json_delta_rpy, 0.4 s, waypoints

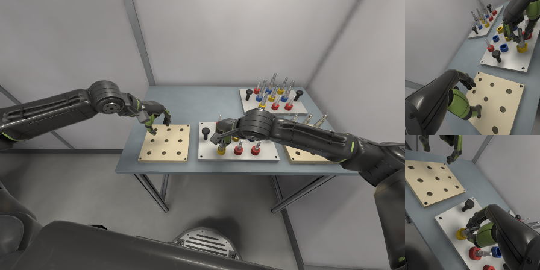R 446 1 90, 0 0 -100, 84 55 0, 8, tips 14 35 125, 24 57 126, 6 59 125, -10 43 56, -22 42 51. L 448 245 127, 1 -1 -100, -90 43 -1, 46, tips 15 -16 124, 23 -78 126, 7 -77 125, -10 -41 66, -21 -39 59. Base. Camera 98 15 551, 62 11 -77, 18 -98 0

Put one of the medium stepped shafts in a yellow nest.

{"right": {"position": {"x": 0.0, "y": -1.2, "z": 29.3}, "grip": 0.22, "thumb": {"thumb_x": 0.3, "thumb_y": -8.4, "thumb_z": 0.2}, "index": {"index_x": 0.2, "index_y": 8.8, "index_z": 0.0}, "middle": {"middle_x": 0.0, "middle_y": 8.8, "middle_z": 0.2}, "ring": {"ring_x": -0.1, "ring_y": 0.1, "ring_z": 1.3}, "little": {"little_x": 0.2, "little_y": -0.5, "little_z": 2.0}}, "left": {"rotation": {"roll": 0.1, "pitch": 0.0, "yaw": 0.0}, "thumb": {"thumb_x": -0.3, "thumb_y": 0.7, "thumb_z": 0.5}, "index": {"index_x": 0.0, "index_y": -0.6, "index_z": -0.1}, "middle": {"middle_x": 0.0, "middle_y": -0.7, "middle_z": -0.1}, "ring": {"ring_x": 0.0, "ring_y": 0.0, "ring_z": 0.2}, "little": {"little_x": -0.1, "little_y": -0.1, "little_z": -0.3}}, "base": {"forward": 0.1, "left": 0.0, "turn_left": 0.0}}
